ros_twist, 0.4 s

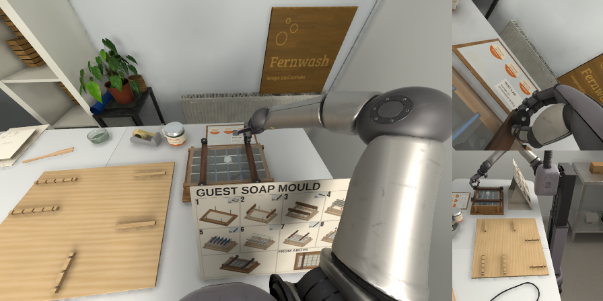R 594 -149 99, 0 0 -100, 100 -1 0, 19, tips 12 23 104, 20 55 105, 5 56 105, -8 34 52. Base. Head -6 49. Camera 129 -9 562, 66 -6 -75, -10 -100 0

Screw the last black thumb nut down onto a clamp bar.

twist: {linear: {x: 0.003, y: 0.000, z: 0.000}, angular: {x: 0.00, y: 0.00, z: -1.97}}
gripper: {position: 0.004}
thumb: {thumb_x: 0.002, thumb_y: 0.008, thumb_z: -0.006}
index: {index_x: -0.001, index_y: -0.003, index_z: -0.001}
middle: {middle_x: 0.000, middle_y: -0.002, middle_z: -0.001}
ring: {ring_x: 0.000, ring_y: 0.000, ring_z: -0.007}
cmd_vel: {linear: {x: 0.000, y: 0.000}, angular: {z: 0.000}}
head: {pan: 0.00, tilt: 0.00}
